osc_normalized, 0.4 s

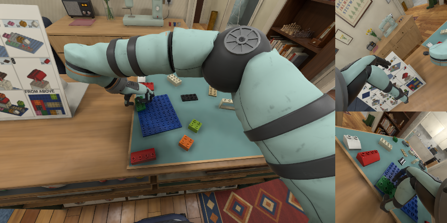R 559 28 22, 4 1 -100, 16 -99 -1, 26, tips 13 13 91, 13 66 91, 5 36 62. L 504 278 332, 0 0 -100, -100 0 0, 81, tips 13 10 103, 18 -89 104, 3 -90 105. Base. Head -9 32. Camera 252 -11 345, 62 -13 -77, -14 -99 5

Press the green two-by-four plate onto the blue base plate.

[-0.001, 0.004, 0.040, 0.000, 0.000, 0.000, 0.35, 0.000, 0.000, 0.000, 0.000, 0.000, 0.000, 0.000, 0.000, 0.000, 0.000, 0.000, 0.000, 0.000, 0.000, 0.000, -1.00, 0.000, 0.000, 0.000, 0.000, 0.000, 0.000, 0.000, 0.000, 0.000, 0.000, 0.000, 0.000, 0.000, 0.000]
